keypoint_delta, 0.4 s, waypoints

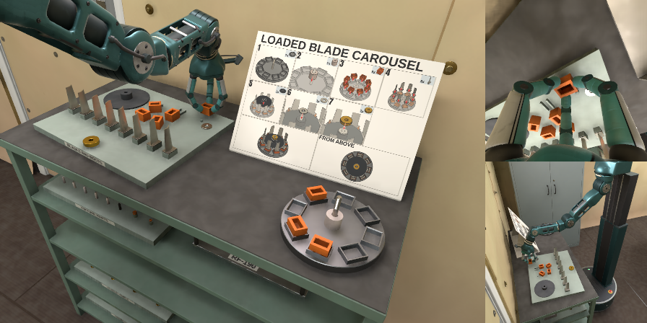R -79 471 899, 0 100 0, -6 0 -100, 26, tips 0 -20 152, 18 10 152, -20 12 152. Base. Camera 523, 2 59 80, 100 -4 0

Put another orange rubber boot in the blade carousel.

R481464451511500490516501520t500513494i485491492m516491492 B500500500
